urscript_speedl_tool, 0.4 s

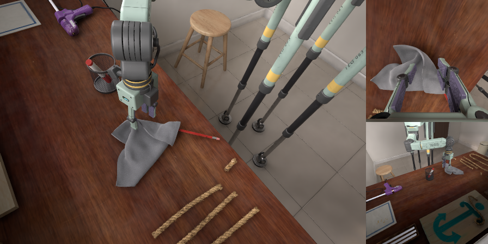R -66 504 333, 0 100 0, 56 0 83, 48. Camera 1312, 8 84 54, 100 -10 0

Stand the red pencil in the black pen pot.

speedl(in_tool([-0.001, 0.000, 0.040, 0.00, 0.00, 0.00]), a=5)
rq_move(153)
